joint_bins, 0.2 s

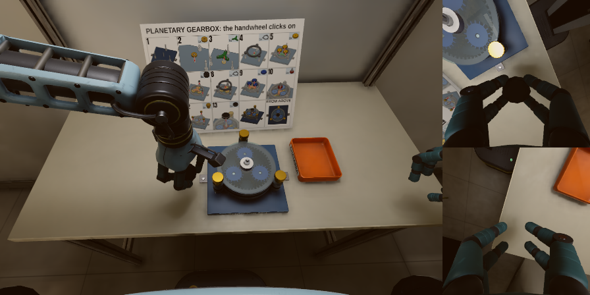R joints 6 147 -36 129 -46 45 158, 300 -432 137, 0 -1 -100, 94 35 0, 27, tips 19 -22 131, 19 22 131, -19 22 131, -19 -22 131. L joints 112 33 -110 124 -79 74 -122, 347 70 117, 0 1 -100, -87 49 0, 21, tips 19 18 130, 19 -19 130, -19 -20 130, -19 19 130. Torso joints 697. Base. Head -1 56. Camera 124 -3 536, 56 -1 -83, -2 -100 0

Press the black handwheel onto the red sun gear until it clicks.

128 128 128 128 128 128 128 63 128 128 128 128 128 128 128 128 128 128 128 128 124 94 139 92 137 134 128 15 128 128 128 128 128 128 128 128 128 128 128 128 128 128 128 128 128 128
